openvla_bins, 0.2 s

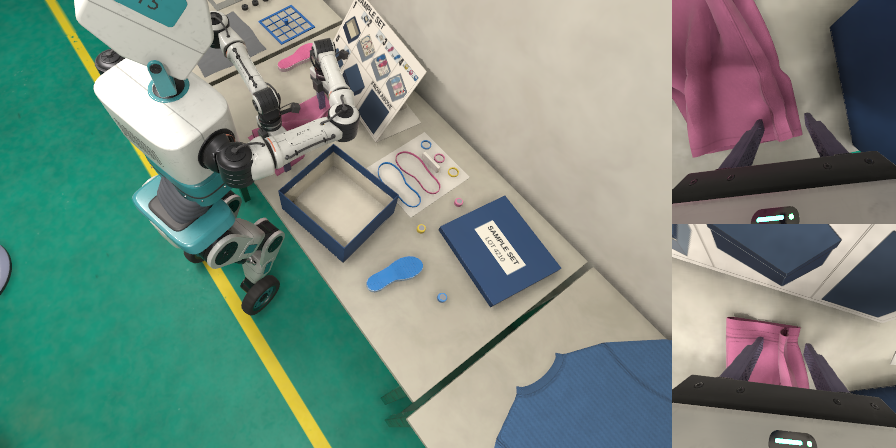R -25 -402 1516, 5 51 86, 58 69 -44, 75. L -186 -217 1423, 5 52 85, 57 68 -45, 75. Base. Camera 1214, 1 -43 -90

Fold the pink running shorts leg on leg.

131 132 126 127 128 128 150 130 131 126 124 130 127 150 128 128 128
